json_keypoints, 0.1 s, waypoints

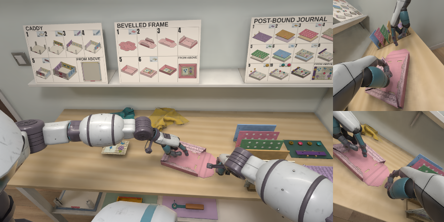R 514 -405 856, -15 3 -99, 99 -7 -15, 0, tips 44 95 117, 40 136 150, 7 50 80. L 627 -160 840, 1 -2 -100, -40 92 -2, 0, tips 45 -96 117, 40 -136 150, 8 -50 80. Base. Camera 35 -251 1653, 75 13 -65, 13 -99 -5
{"right": {"points": [532.4, -408.2, 974.2, 504.2, -404.2, 857.3, 523.9, -405.7, 854.2], "thumb": [44.3, 95.5, 116.9], "index": [40.0, 135.5, 149.8], "middle": [7.4, 50.1, 80.3]}, "left": {"points": [625.0, -157.7, 960.4, 622.6, -150.7, 840.2, 630.5, -169.0, 840.7], "thumb": [44.7, -96.0, 116.8], "index": [39.5, -135.6, 150.1], "middle": [7.8, -49.8, 80.4]}, "base": [0.0, 0.0, 0.000]}

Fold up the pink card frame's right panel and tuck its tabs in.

{"right": {"points": [529.3, -415.7, 963.9, 499.1, -410.0, 847.4, 518.6, -413.2, 844.0], "thumb": [44.1, 95.6, 117.0], "index": [40.0, 135.7, 149.8], "middle": [7.4, 49.6, 80.4]}, "left": {"points": [631.4, -157.5, 950.4, 629.6, -151.6, 830.1, 635.9, -170.6, 830.8], "thumb": [44.6, -95.7, 117.6], "index": [39.1, -135.3, 150.1], "middle": [7.8, -49.8, 80.3]}}
